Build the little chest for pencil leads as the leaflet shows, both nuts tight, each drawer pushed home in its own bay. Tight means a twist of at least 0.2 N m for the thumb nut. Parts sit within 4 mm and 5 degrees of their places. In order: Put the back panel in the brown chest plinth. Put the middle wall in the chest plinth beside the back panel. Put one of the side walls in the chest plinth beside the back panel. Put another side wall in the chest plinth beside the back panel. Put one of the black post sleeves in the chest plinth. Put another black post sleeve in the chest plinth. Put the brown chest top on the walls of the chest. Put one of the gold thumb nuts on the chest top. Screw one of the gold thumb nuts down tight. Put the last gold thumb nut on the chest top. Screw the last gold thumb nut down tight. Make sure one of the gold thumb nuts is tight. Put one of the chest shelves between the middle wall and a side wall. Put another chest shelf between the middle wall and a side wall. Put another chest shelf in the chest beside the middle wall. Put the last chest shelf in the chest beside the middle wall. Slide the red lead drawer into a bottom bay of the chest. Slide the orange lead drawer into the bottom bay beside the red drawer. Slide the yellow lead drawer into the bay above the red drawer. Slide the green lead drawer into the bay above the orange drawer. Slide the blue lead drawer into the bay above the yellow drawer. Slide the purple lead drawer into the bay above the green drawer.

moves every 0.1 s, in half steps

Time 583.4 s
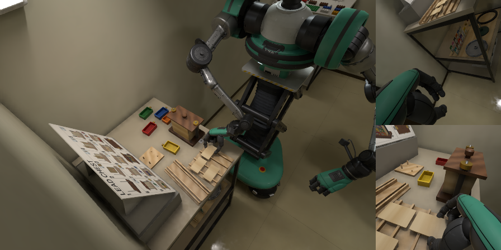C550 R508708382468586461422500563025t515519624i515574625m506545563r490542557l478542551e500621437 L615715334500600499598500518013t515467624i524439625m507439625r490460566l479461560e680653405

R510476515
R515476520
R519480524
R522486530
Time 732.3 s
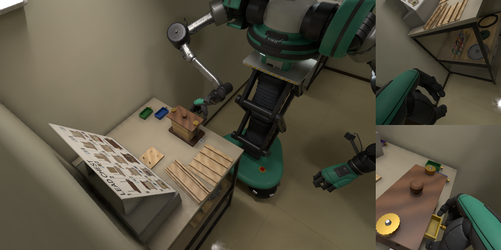C550 R495697422479593471425504566034t515513624i515580625m507544574r490540566l478540559e479617478 L615705334500600499598500518013t515467624i524439625m507439625r490460566l479461560e681643405

R517502522493500511500e501498490
R517504524493500509500
R513502521493500509500e501498492
R508502519495500507500
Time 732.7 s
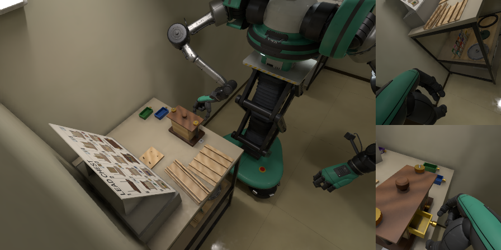C550 R498698427471589465425501566034t515513624i515580625m507544574r490540566l478540559e479617477 L615705334500600499598500518013t515467624i524439625m507439625r490460566l479461560e681643405

R506502517497500504500e501496492
R506504513498502504500
R503502508
R502500504
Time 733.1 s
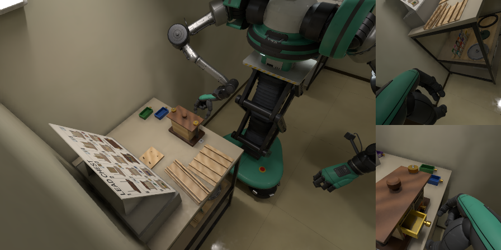C550 R499698430468588464425500566034t515513624i515580625m507544574r490540566l478540559e479616476 L615705334500600499598500518013t515467624i524439625m507439625r490460566l479461560e681643405

hold
hold
hold
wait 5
Rt500504500i500496500
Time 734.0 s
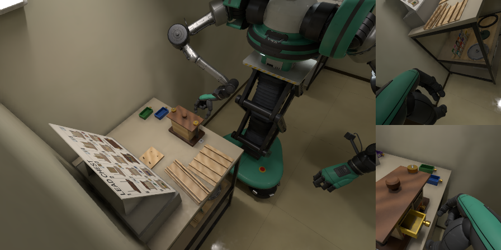C550 R499698430469588464425500566034t515513624i515580625m507544574r490540566l478540559e479617476 L615705334500600499598500518013t515467624i524439625m507439625r490460566l479461560e681643405

Rt500505500i500495500
Ri500495500
Rt500504500i500495500
Rt500504500i500495500
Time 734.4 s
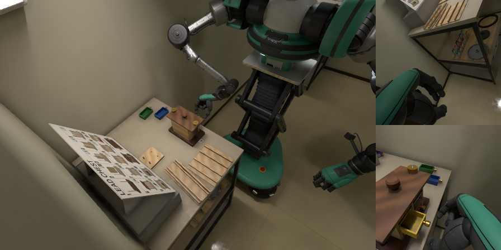C550 R499698430469588464425500566025t515519624i515574625m507544574r490540566l478540559e479617476 L615705334500600499598500518013t515467624i524439625m507439625r490460566l479461560e681643405

Ri500495500
Rt500504500i500495500
Rt500504500i500495500
Rt500504500i500495500
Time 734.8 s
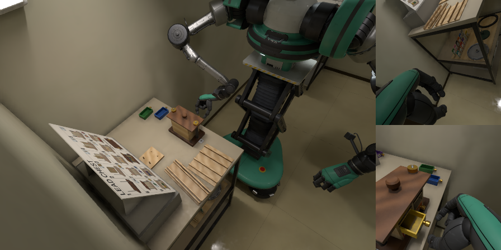C550 R499698430469588464425500566017t515523624i515568625m507544574r490540566l478540559e479617476 L615705334500600499598500518013t515467624i524439625m507439625r490460566l479461560e681643405

Rt500504500i500495500
Rt500504500i500495500
Rt500504500i500495500
Rt499504500i500495500
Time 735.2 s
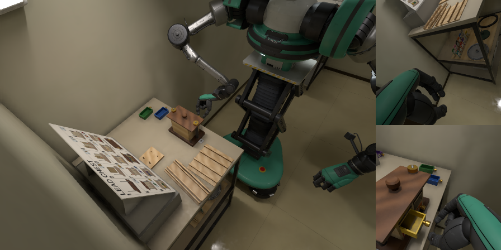C550 R499698430469588464425500566010t515528624i515562626m507544574r490540566l478540559e479617476 L615705334500600499598500518013t515467624i524439625m507439625r490460566l479461560e681643405

Rt500504500i501495500
Rt500504500i501495500
Rt500504500
Rt500504500
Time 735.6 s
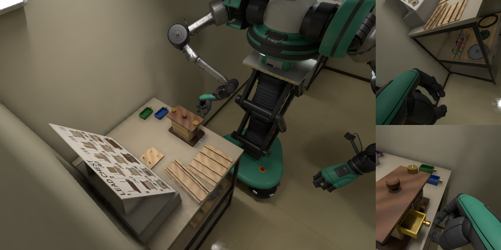C550 R499698430469588464425500566002t515533624i516557626m507544574r490540566l478540559e479617476 L615705334500600499598500518013t515467624i524439625m507439625r490460566l479461560e681643405

Rt500505500
Rt500503500
Rt500506498i501493498m500500499r500500499
Rt500502500i500499500m499500500r501500500
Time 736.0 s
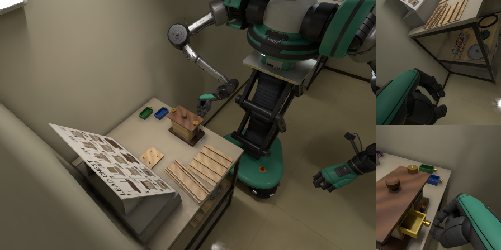C550 R499698430469588464425500566000t515538624i517553625m507544574r490540566l478540559e479617476 L615705334500600499598500518013t515467624i524439625m507439625r490460566l479461560e681643405

R498498500t500506498i500495498r500500499
Rt501510497i501491496m500500497r500500497l500500497
Rt500499501i500503501m500500501r500500501l500499500
hold
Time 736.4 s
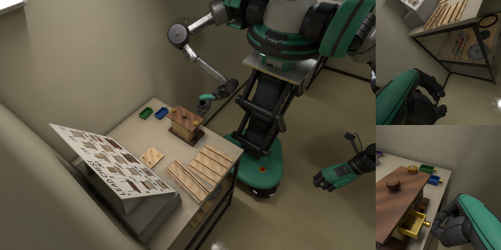C550 R499698430469588464425500566000t515540624i517553625m506544573r490540565l478539558e479616476 L615705334500600499598500518013t515467624i524439625m507439625r490460566l479461560e681643405

R498500498i499504501m500500502r500500502l500500502
R495500495
R491500491
R491500489
